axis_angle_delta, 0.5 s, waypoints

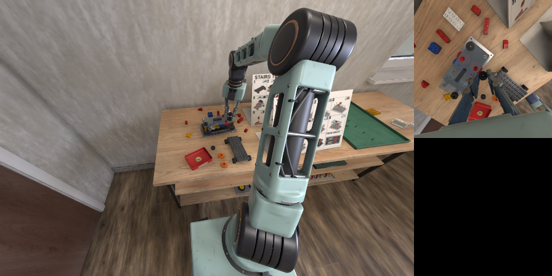R 565 -81 128, 0 0 -100, -50 -87 0, 23. Base. Head -8 48. Camera -2 124 605, 66 -9 -74, -14 -99 0

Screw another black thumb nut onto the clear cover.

position: 2.5 -3.1 0.1; rotation: 0.00 -0.04 1.00 14.1; gripper: 1.0
head: 0.2 -0.1
